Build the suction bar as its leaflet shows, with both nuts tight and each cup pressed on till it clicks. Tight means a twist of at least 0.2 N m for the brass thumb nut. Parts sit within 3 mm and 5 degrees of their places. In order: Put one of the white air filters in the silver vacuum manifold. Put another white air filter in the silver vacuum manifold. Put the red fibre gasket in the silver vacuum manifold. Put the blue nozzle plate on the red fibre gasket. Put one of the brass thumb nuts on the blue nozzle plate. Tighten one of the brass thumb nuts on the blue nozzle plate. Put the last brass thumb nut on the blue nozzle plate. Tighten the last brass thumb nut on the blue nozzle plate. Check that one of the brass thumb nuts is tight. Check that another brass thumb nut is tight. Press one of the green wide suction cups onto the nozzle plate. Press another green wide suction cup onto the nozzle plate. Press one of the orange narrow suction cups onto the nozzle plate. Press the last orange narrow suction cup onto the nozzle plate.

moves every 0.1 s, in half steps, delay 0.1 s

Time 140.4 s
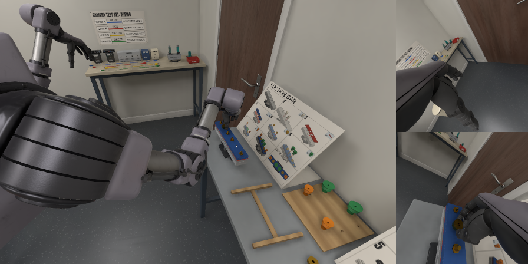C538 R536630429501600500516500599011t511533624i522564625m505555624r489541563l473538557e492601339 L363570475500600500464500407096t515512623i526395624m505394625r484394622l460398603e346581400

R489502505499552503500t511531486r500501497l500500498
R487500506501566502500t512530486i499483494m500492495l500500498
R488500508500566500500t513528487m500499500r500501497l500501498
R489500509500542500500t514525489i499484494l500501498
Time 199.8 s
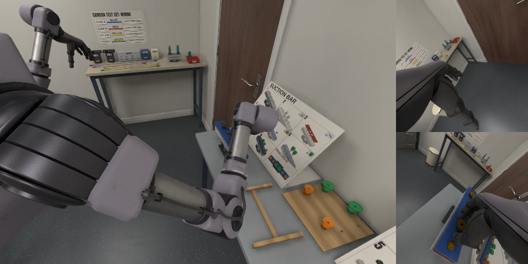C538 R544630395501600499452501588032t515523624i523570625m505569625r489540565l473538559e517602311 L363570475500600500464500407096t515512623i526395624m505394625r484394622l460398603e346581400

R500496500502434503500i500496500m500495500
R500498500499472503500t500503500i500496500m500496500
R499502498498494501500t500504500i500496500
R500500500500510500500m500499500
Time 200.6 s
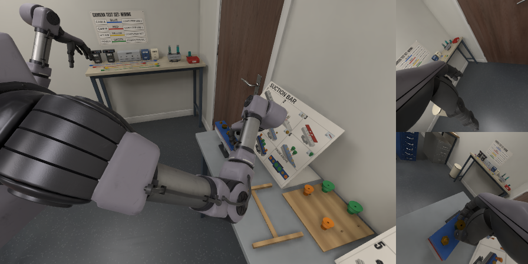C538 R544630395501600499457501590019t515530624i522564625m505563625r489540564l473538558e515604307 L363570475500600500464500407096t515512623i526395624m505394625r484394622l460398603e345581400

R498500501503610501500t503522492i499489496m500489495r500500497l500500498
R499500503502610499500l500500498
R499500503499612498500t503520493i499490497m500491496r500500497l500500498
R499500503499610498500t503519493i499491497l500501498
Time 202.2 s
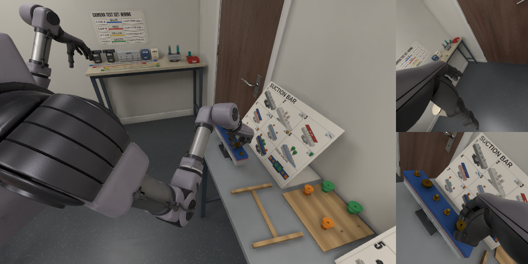C538 R544630395500600499568501573026t515526624i522567625m505565625r488541558l473539553e493615311 L363570475500600500464500407096t515512623i526395624m505394625r484394622l460398603e345581400

R499498498501388502500t500497500r500499506l500499505
R499498498501390502500r500500505
R499498498501392502500l500500502
R502498499502392503500t500502500m500499500r500500502l500500502
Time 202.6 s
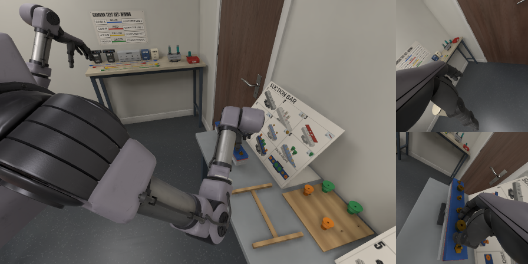C538 R543630395501600499491501600035t515522624i523571625m505571625r489540565l473538558e512607305 L363570475500600500464500407096t515512623i526395624m505394625r484394622l460398603e346581400

R503498498502390503500t500505500i500497500m500496500r500500501
R502498499502394503500i499493501m500497501
R498498501499432503500t500504501i500497501m500496501
R498498501498472501500t500503500i500497500m500496500
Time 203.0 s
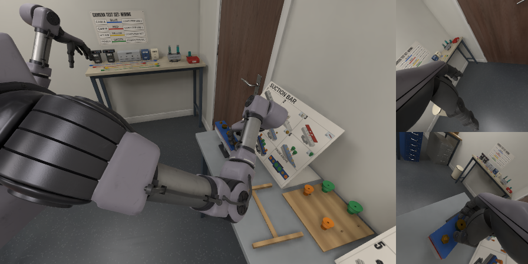C538 R544630395500600501425500566026t515526624i522567625m505568625r489540566l473538560e519598318 L363570475500600500464500407096t515512623i526395624m505394625r484394622l460398603e346581400

R499500498498496501500t500504500i500497500m500496500
R499500498500510500500t500504499i500496499m500498499l500500499
R500500500500550500500t501514496i499492498m500494497r500501498l500500498
R500502500500590500500t502524492i499488496m500490495r500500497l500500497
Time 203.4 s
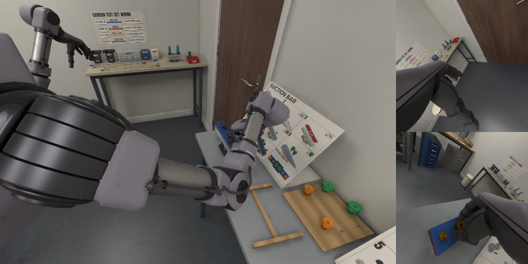C538 R544630395500600500427500568021t515528624i522564625m505564625r489540566l473538559e518599314 L363570475500600500464500407096t515512623i526395624m505394625r484394622l460398603e346581400

R497502499500606500500t503525491i499488496m500490496r500500497
R498500501500608500500t504525491i499486496m500490496r500500497l500500498
R499500503500612500500t505523491r500500497l500500498
R499500503502610499500t505522492i499488496m500491497r500500497l500500498
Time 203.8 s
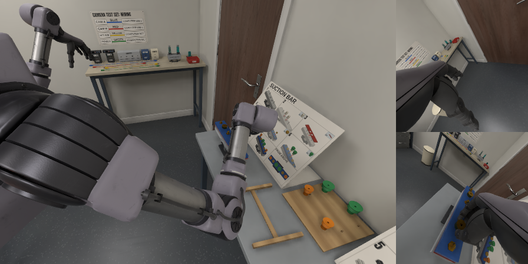C538 R544630395499600499497501600018t514531624i522564625m505563624r489540562l473538556e508610304 L363570475500600500464500407096t515512623i526395624m505394625r484394622l460398603e345581400

R499500503502610499500t504520493i499489496m500493497r500500497l500500498
R499500503499612498500t503518494i499490497m500494498r500501497l500501498
R502500503497610499500t503517495i499491497m500495498l500501498
R502500503499612498500t503516495m500496498r500501498l500501498
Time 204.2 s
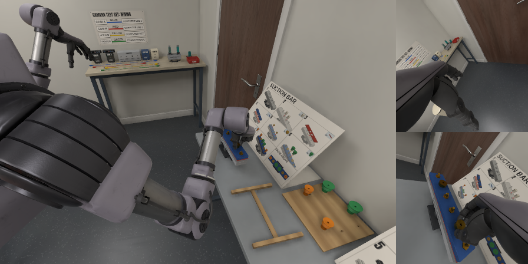C538 R544630395499600500572501569018t515530624i522564625m505562624r488541558l473538554e488615315 L363570475500600500464500407096t515512623i526395624m505394625r484394622l460398603e346581400

R501500502498610497500t503516495i499492498m500497499r500501498l500501498
R501500502496604498500t503516495i499493498r500501499
R502498503496564498500t503517495i499492498r500501499l500501499
R503498501499522498500m500496499
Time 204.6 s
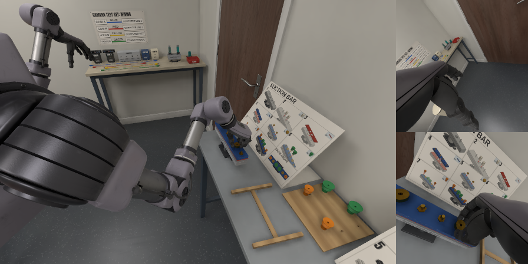C538 R544630395499600501600501500019t514529624i522563625m505562624r488542556l472540551e481611329 L363570475500600500465500407096t515512623i526395624m505394625r484394622l460398603e346581400

R503500501499504498500
hold
hold
R501500502500500500500t503515496i499493498m500497499
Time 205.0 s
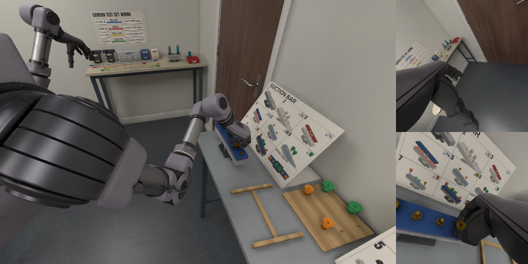C538 R544630395500600500600500496019t515529624i522563625m505562624r488543556l472540551e480611330 L363570475500600500464500407096t515512623i526395624m505394625r484394622l460398603e346581400

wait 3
R503500501500498500500t503514496i499494498m500498499
R503500501498488501500t501506499i500497500m500499500
R503500501498452501500t500499500i500501500m500501500
R501500502500412500500
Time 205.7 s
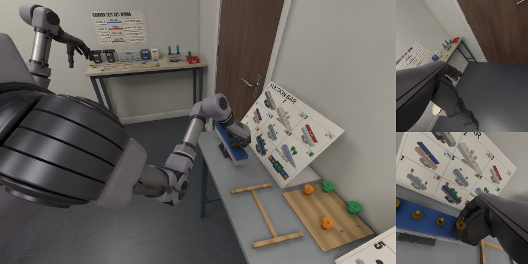C538 R544630395500600500600500505020t515528624i522564626m505562625r488543556l472540551e481612327 L363570475500600500464500407096t515512623i526395624m505394625r484394622l460398603e345581400

R500502500500394500500i500501500m500501500
R500500500500392500500t499500500i500501500m500501500
R500498500501392502500t500498500i500502500m500502500
R499498498501388502500t500495500i501506500m500506500r500499502l500499502
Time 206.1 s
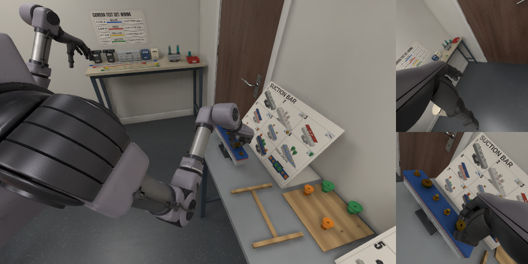C538 R544630395500600499568501573023t515526624i522565625m505564625r488543556l472540551e493615311 L363570475500600500464500407096t515512623i526395624m505394625r484394622l460398603e345581400

R499498498501388502500m500506501r500499505l500499504
R499500498501388502500t500498500m500505501r500498508l501498505
R501498497501388502500l500499505
R502498499502388503500t500503500i500498500m500498500r500499505l500499505
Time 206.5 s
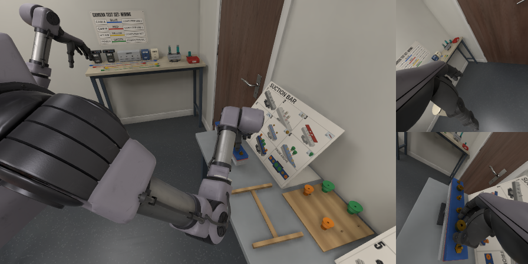C538 R543630395501600499491501600034t515522624i523571625m505570625r489541562l473538556e513607305 L363570475500600500464500407096t515512623i526395624m505394625r484394622l460398603e346581400

R502498499502392503500t500506500i499495500m500494500r500500503
R500498500501398502500i499495500r500500502
R500498500501432502500t500505500i499494500m500495500
R500498500499472503500t500501500i500499500m500499500
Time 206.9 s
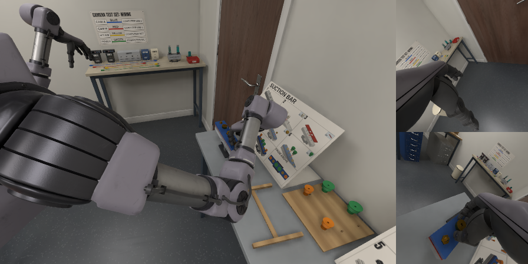C538 R544630395501600500425500566024t515527624i522566626m505565626r489540566l473538560e519598318 L363570475500600500465500407096t515512623i526395624m505394625r484394622l460398603e346581400

Rt501513496i500494498m500494497r500500499l500500499
R499500498500510500500t502524492i499488496m500489495r500500497l500500497
R500500500500550500500t503526490i499486495m500487494
R498500501500588500500m500487495r500500497l500500497
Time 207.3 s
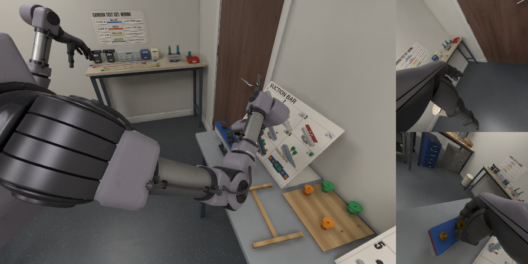C538 R544630395500600500427500568018t514530624i522564625m505563625r489540564l473538558e518599314 L363570475500600500464500407096t515512623i526395624m505394625r484394622l460398603e346581400

R498500501500608500500t504524492r500500497l500500498
R499500503500610500500t504522492i499487496m500489495l500500498
R499500503502610499500t504520493i499489497m500490496r500500497l500500498
R501500502502612499500t503518494i499490497m500492497l500501498
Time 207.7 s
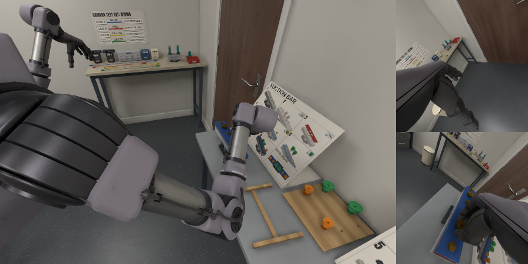C538 R544630395499600499497501600018t515530624i522564625m505562625r489540561l473538555e508610304 L363570475500600500464500407096t515512623i526395624m505394625r484394622l460398603e345581400

R501500502499610498500t503516495i499491497m500493497r500501497l500501498
R501500502499612498500t502514496i499492498m500494498l500501498
R501500502499610498500t502513496r500501498l500501498
R503500501497610499500i499493498m500495498r500501498
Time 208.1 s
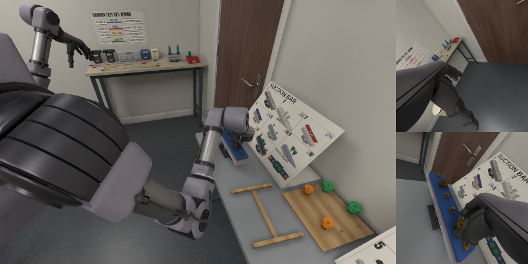C538 R544630395499600501572500570019t515529624i522564625m505562625r488541557l473539552e488615315 L363570475500600500464500407096t515512623i526395624m505394625r484394622l460398603e346581400

R503500501496612498500r500501499l500501499
R501500502496602498500t501510498i500495499m500497499
R501498502496564498500t500504499i500499500m500499500
R503500501496512498500t501500500i500501500m500501500r500499501l500499501
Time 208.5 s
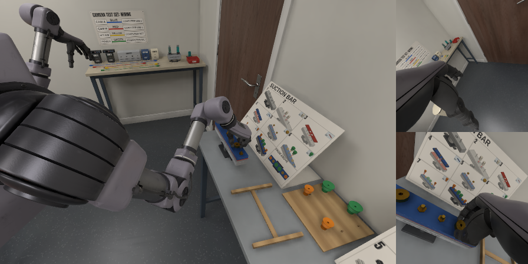C538 R544630395499600501600501500019t515528624i522563625m505562625r488542556l472540551e481611329 L363570475500600500465500407096t515512623i526395624m505394625r484394622l460398603e346581400

R500500500499454498500t501500500
R500500500500412500500i500502500m500501500
R499500498500394500500t500500499m500501500
R500500500500390500500t500498500i500503500m500503500
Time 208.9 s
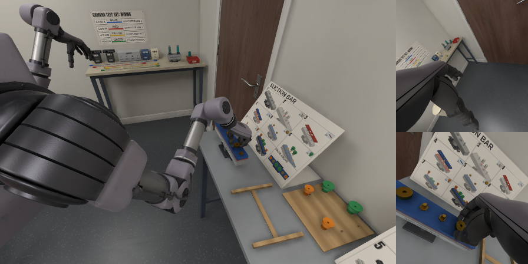C538 R544630395500600500592500540023t515527624i522565625m505564625r488541557l473539552e485615319 L363570475500600500464500407096t515512623i526395624m505394625r484394622l460398603e346581400

R500500500500390500500t500494500i501506500m500507500r500500502l500500502
R499498498501388502500r500499505l500499504
R499498498501390502500t500497500r500499506l500499505
R499500498501390502500t499500500r500499506l500499504
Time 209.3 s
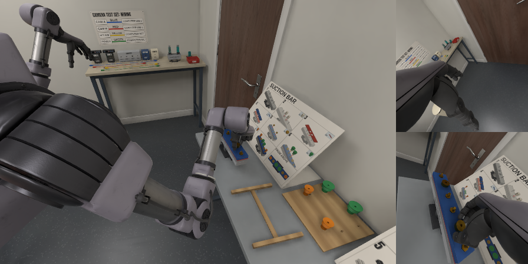C538 R544630395501600499532501595034t516522624i523571625m505570625r489540561l473538555e504612306 L363570475500600500464500407096t515512623i526395624m505394625r484394622l460398603e346581400

R499500498501390502500m500501500l500500503
R501498497501388502500t500502500i500498500m500499500r500500503l500500502
R502498499501388504500t500505500i500495500m500496500
R502498499501396504500m500496500
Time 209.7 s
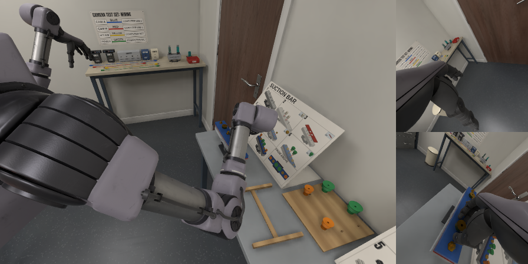C538 R544630394501600499452501588032t515523624i523570625m505569625r489540566l473538559e517601311 L363570475500600500464500407096t515512623i526395624m505394625r484394622l460398603e346581400

R500498500501434502500t500504500i500495500m500496500
R499498498500472500500t500504500i500496500m500496500
Rt500504500
R500500500498510501500t501505499i500497499r500500499
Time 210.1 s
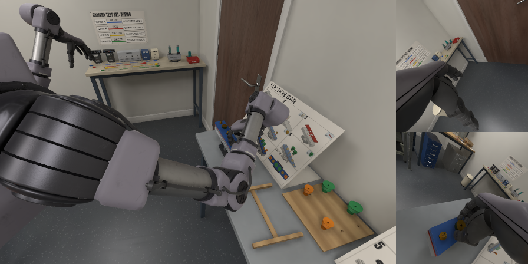C538 R544630394500600500421500562022t515528624i522565626m505565625r489540566l473538559e519597318 L363570475500600500464500407096t515512623i526395624m505394625r484394622l460398603e346581400

R501500502498550501500t502517495i499491497m500492497r500500497l500500498
R500502500500588500500t503528489i499486495m500487494
R497502499500604500500t503524491i499488496m500491496r500500497l500500497
R498500501500608500500t504525490i499485495m500489495r500500497
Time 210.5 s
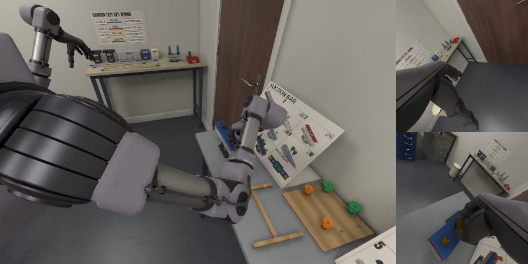C538 R544630395500600499456501590018t514531624i522564625m505563624r489540564l473538557e515604307 L363570475500600500464500407096t515512623i526395624m505394625r484394622l460398603e345581400

R499500503502612499500t504524492i499486496m500489496r500500497l500500498
R499500503502612499500t504522492m500490496r500500497l500500498
R499500503501608497500t504521493i499488496m500492497r500501497l500500498
R501500502499612498500t504518494i499490497m500494497l500501498
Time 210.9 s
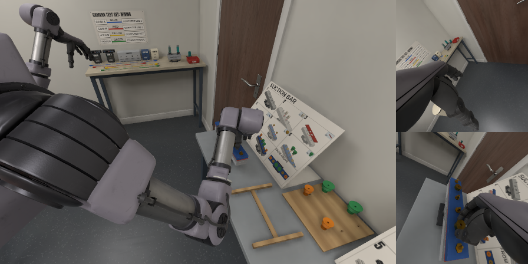C538 R544630395499600500538500593017t514530624i522564625m505562624r489540560l473538554e498614308 L363570475500600500464500407096t515512623i526395624m505394625r484394622l460398603e345581400

R501500502499612498500t503515496i499492498m500496499r500501498l500501498
R501500502499612498500t502513496i499493498m500497499r500501498l500501498
R502500503497612499500t502512496
R502500503496604498500t502511497m500497499r500501499l500501499
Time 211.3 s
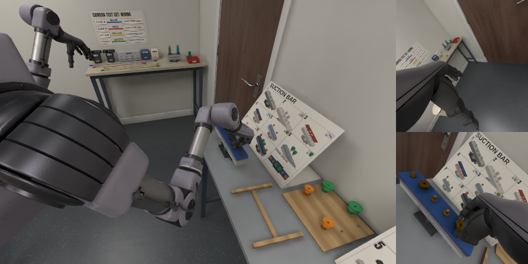C538 R544630395499600501594501534018t515529624i522564625m505562624r488542557l473539552e482613324 L363570475500600500465500407096t515512623i526395624m505394625r484394622l460398603e346581400

R501500502498564497500t502513496r500501499
Rt503517495i499493498m500496498l500501499
Rt504518495i499492498m500495498
Rt504519495
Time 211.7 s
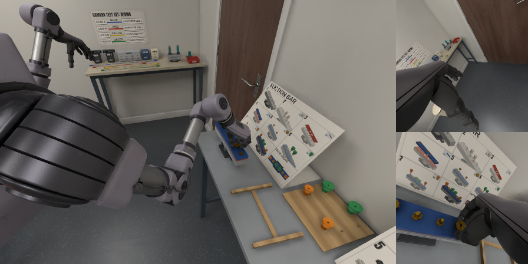C538 R544630395500600501600500496018t514529624i522563625m505562624r488543556l472540551e480611330 L363570475500600500464500407096t515512623i526395624m505394625r484394622l460398603e346581400

Rt503514496i499493498m500496499
Rt501505499i500498499m500499499
R503500501498490501500t500499500i500500499m500500499
R501500502498452501500i500501500m500501500
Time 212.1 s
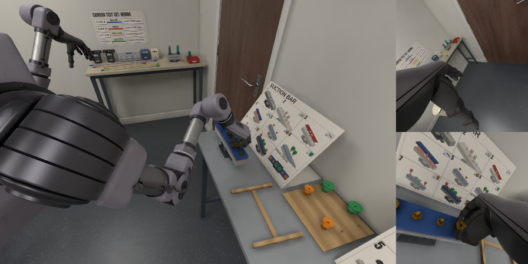C538 R544630395500600500600500499020t514528624i522564625m505562624r488543556l472540551e481611329 L363570475500600500464500407096t515512623i526395624m505394625r484394622l460398603e346581400

R500502500500412500500t500500499i500501500m500501500
R499502498500392500500t500500499i500501500m500501500
R499500498500390500500t500498500i500503500m500503500
R500498500503388501500t500495500i501506500m500507500r500499503l500499503
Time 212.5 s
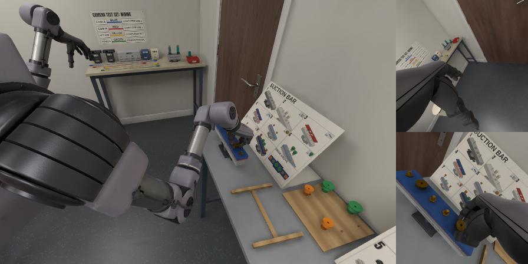C538 R544631395500600499575501566024t514526624i522565625m505564624r488543556l472540551e489615315 L363570475500600500464500407096t515512623i526395624m505394625r484394622l460398603e345581400

R499498498503388501500m500506501r500499505l501498505
R499498498501392502500t501498501m500504501r500499505l501498506
R499498498499388503500r500499505l500499505
R500498500501390502500m500501500r500499505
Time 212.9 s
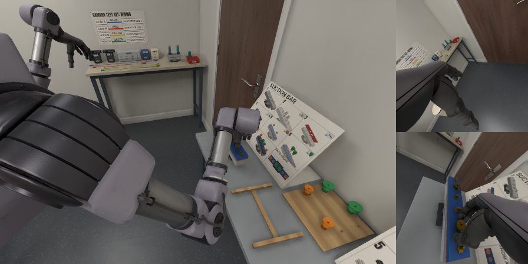C538 R544631395501600499502501600034t515522625i523571625m505571625r489541562l473538557e509609305 L363570475500600500464500407096t515512623i526395624m505394625r484394622l460398603e346581400

R502498499502390503500t500503500m500499500r500499504l500500502
R501498497501392504500t500506499i500497500m500495500
R502498499499398503500t500506499
R498498501501432502500t500505500i500497500m500495500l500500501
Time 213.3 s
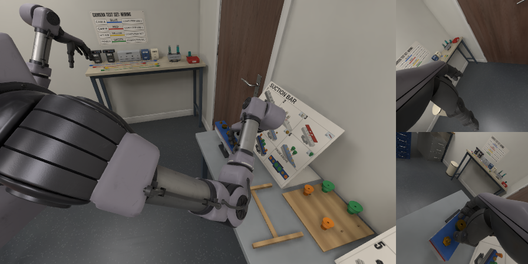C538 R544630394501600500429501571025t515527624i522569625m505567625r489540566l473538559e518599315 L363570475500600500464500407096t515512623i526395624m505394625r484394622l460398603e346581400

R498498501501472502500i500497500m500496500
R498502497498496501500t500498500i500497500
R500502500498510501500i500496500m500501500
R500502500498548501500t501507499i500499500m500497499
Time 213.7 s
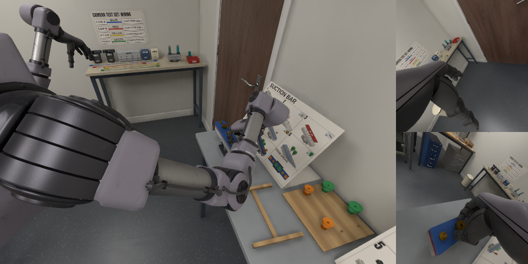C538 R544630395500600500423500564023t515526624i522565625m505564625r489540566l473538560e519598318 L363570475500600500464500407096t515512623i526395624m505394625r484394622l460398603e346581400

R500500500500588500500t502520494i500494498m500491496r500500498l500500498
R499500498500606500500t503528491i499490497m500488495r500500497
R498500501500612500500i499488496m500488494r500500497l500500497
R497500502502612499500t504525491i499487496m500486495r500500497
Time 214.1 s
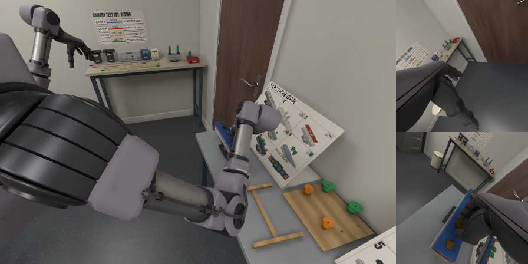C538 R544630395500600499487501599017t514531624i522565625m505563624r489540563l473538558e512607305 L363570475500600500464500407096t515512623i526395624m505394625r484394622l460398603e345581400

R498500504502610499500m500487495r500500497l500500498
R499500503500610500500t503522492i499489497m500489496l500500498
R499500503499612498500t503520494i499492498m500492497r500501497l500500498
R501500504499612498500t503517495i500494498m500493497l500500498
